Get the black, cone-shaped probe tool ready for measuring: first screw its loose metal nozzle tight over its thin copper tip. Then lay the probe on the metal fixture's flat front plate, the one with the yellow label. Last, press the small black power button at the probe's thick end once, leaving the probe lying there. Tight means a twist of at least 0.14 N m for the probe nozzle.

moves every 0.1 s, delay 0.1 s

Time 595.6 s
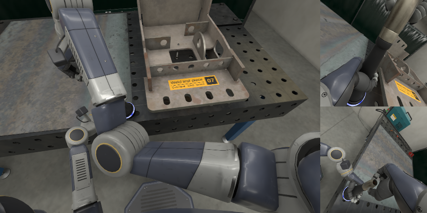C556 R440584333524596516403523504010t516530624i517565625m507545562r490543556l478542551e479575273 L459624344585522547549500413000t515457620i522448623m504451617r487432619l472414610e455631225 E491556

R501500499501504501500
R501500499501504501500
R501500499501505500500
R501500499501505500500
R501500499501504501500
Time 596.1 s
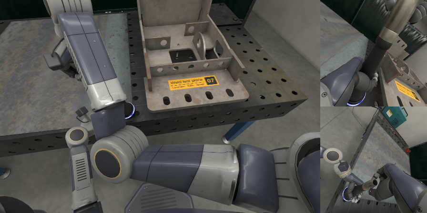C556 R440585333524596516403522513010t515530624i517565625m507545562r490543556l478542551e478576271 L459625344585522547549500413000t515457620i522448623m504451617r487432619l472415610e455631225 E491556

R501500499502504501500t506525491
R501500499502505501500
R501500499501505501500
R501500499501504501500
R501500500501504500500
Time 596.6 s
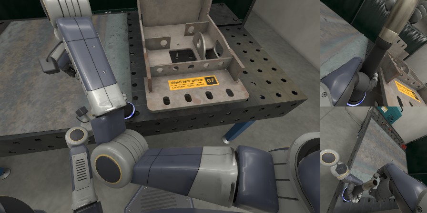C556 R440585333523596516404519521010t514530624i518565625m507545562r490543556l478542551e478577269 L459625344585522547548500412000t515457620i522448623m504451617r487433619l472415610e455631225 E491556

R501500499501505500500
R501500499501504501500t509525491
R501500499501503501500
hold
R502500499500502500500
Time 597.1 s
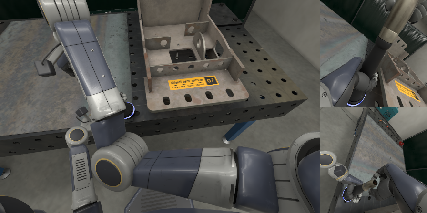C556 R440585333523596516406518528010t513530624i518565625m507545562r490543556l478542551e478579268 L459625344585522547548500412000t515457620i522448623m504451617r487433619l472415610e455631225 E491556

Rt511525490
R501500499501502500500
hold
R501500499500502500500
R501500499500502501500
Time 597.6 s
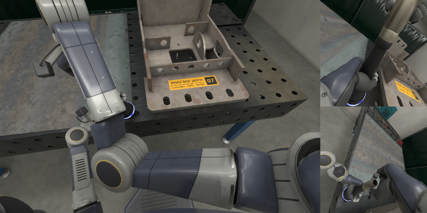C556 R440585333523596516406518530010t514531624i518565625m507545562r490543556l478542551e478579268 L459625344585522547548500412000t515457620i522448623m504451617r487433619l472415610e455631225 E491556

R501500499501502501500t511525491
R501500499501502500500
Rt512525490
R501500499500500500500 L501499499
hold
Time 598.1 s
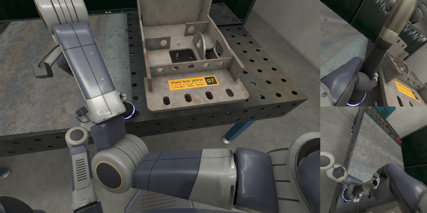C556 R440585333523596516407517532010t514530624i518565625m507545562r490543556l478542551e478579267 L459625344585522547548500412000t515457620i522448623m504451617r487433619l472415610e455631225 E491556

Li498511496r501505498l500501500
L500499500
hold
Rt511525490 L501498499t502477489i499513494m501505497
hold
Lt503476489i500514494m500497504r500505499l500501500
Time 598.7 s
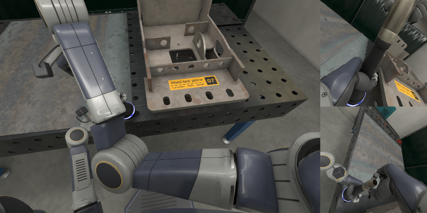C556 R440585333523596516407517531010t516530624i518565625m507545562r490543556l478542551e479579267 L460624343585522547548499412000t515457620i519447623m505452617r488434619l472416610e456631225 E491556

hold
hold
L501498499t503476488i500515493m500501500
hold
Lt503477488
L501498499500500501500i499513494m500501500
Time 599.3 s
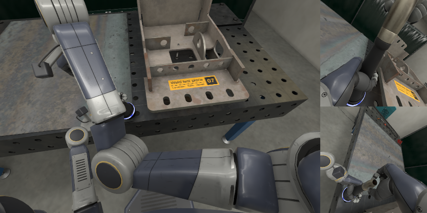C556 R440585333523596516407517531010t517530624i518565625m507545562r490543556l478542551e479579267 L460624343586522547548499412000t515456620i522448623m505450620r488435619l472417610e456630225 E491556

L501499499t501485493i499508497r500503499
Lt500498499i499501500m499500500r500501500
Lt499503500i499497501m500499500r500499500l500499500
Lt499503500i500496500m500497500r500497500l500497500
Lt499503500i500496500m500495501r500496500l500496500
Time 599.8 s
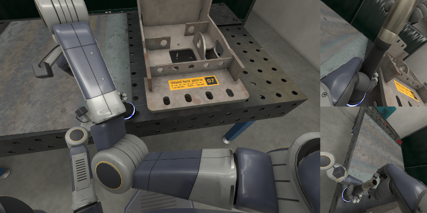C556 R440585333523596516407517531010t519530624i518565625m507545562r490543556l478542551e479579267 L460624343586522547548499412000t515460621i522445624m505449620r488434619l472415610e456631225 E491556

Lt500505500i500493500m500492501r500494501l500495499
L501501500t501518502i500483501m500483503r500485502l500489497
L501501500500500500500t501531503i500476502m500478504r500478502l500486494
Rt503524491 L502501500t502540501i499474502m500476504r500479501l500486494
R501500499 Lt502535498m500479502r500485500
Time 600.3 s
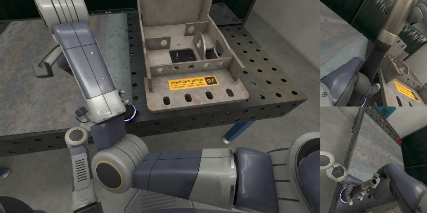C556 R440585333523596516407517532009t525531624i517565625m507545562r490543556l478542551e479579267 L459624343585522548549500413044t515485624i522424625m505428624r488414622l472402605e456630225 E491556

Rt498523492 Lt502524496i499491499r500494500
Lt501511497i500497499m500493500r500501500
Lt500502500r500505500l500501501
Lt500497501r500505500l500503502
Lt501493502l500504502
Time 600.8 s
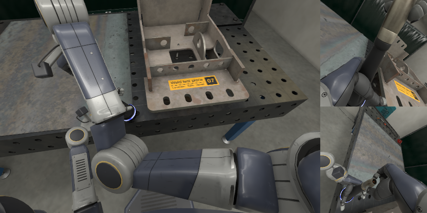C556 R440585333523596516407517532009t524531624i517565625m507545562r490543556l478542551e479579267 L460624343585522547548500412088t517514621i521411625m504411625r488408622l472396603e456630225 E491556

Rt498523492 Lt500490501l500505502
Lt499490501l500505502
L500501500t498491501l500504502
L499502500501500499500t498493501l500505503
Rt498524492i503475490 L498502499502500498500t499496501l500505502
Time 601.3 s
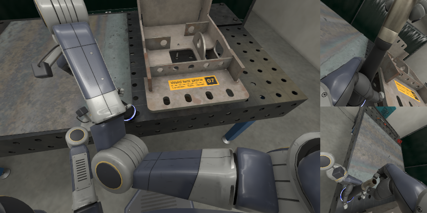C556 R440585333523596516407517532010t522530624i517565625m507545562r490543556l478542551e479579267 L460625344586522547548500412074t516500623i521411625m504411625r488410622l472404606e456631225 E491556

L498501498502500497500t499497501
L498502498502500496500
L498502498503500495500
L498502497503500494500
L498503497504500494500
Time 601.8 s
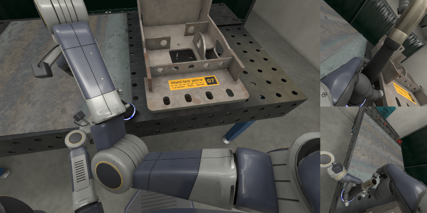C556 R440584333523596516407517532010t520530624i520565626m507545562r490543556l478542551e479579267 L458626343587513548548500412070t515496624i521411625m504411625r488410622l472408608e457630224 E491556

L497504497504501494500
L497504497504501493500
L496504497505500492500
L496505497505500492500
L496504497504500493500
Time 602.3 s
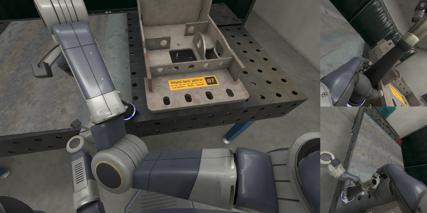C556 R440584333523596516407517532010t520530624i520565626m507545562r490543556l478542551e479579267 L456627342588497548548501412070t515496624i521411625m504411625r488410622l472408608e458630225 E491556

L497504497504500493500
L497504497505500493500
L497503497504500493500
L497503498503500494500
L498502498504500494500
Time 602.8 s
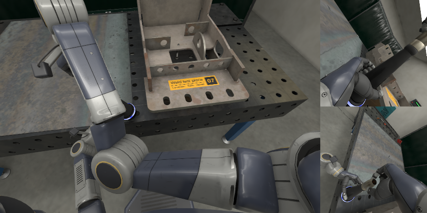C556 R440584333523596516407517532010t520530624i520565626m507545562r490543556l478542551e479579267 L453629340586481547548501412070t515496624i521411625m504411625r488410622l472408608e457630225 E491556

L498502498503500495500
L499502498502500496500
L499501499502500497500
L500501499502500498500
hold
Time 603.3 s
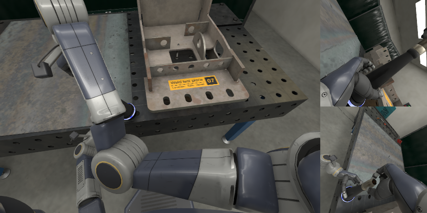C556 R440584333523596516407517532010t520530624i520565626m507545562r490543556l478542551e479579267 L452630340584472546548502412070t515496624i521411625m504411625r488410622l472408608e456631226 E491556

hold
L502499498499497500500t500499500i500503500m500502500r500502500l500503501
L502499497498494499500t500497500m500501500r500503500
L503500497497491498500t501487500i499508501m500504500l500502501
L504501496497490497500t500497500i500502500m500501500
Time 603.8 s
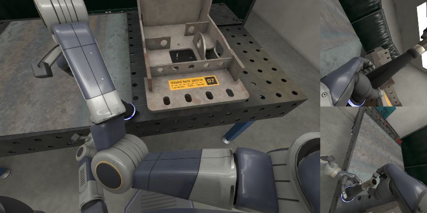C556 R440585333523596516407517532010t520530624i520565626m507545562r490543556l478542551e479579267 L452630339581471551554500416067t515494625i521413625m504412625r488412622l472411609e459630225 E491556

L503501496498491497500t500501500i500499500
L502500497498493498500
L502499498499496499500
hold
L501499500
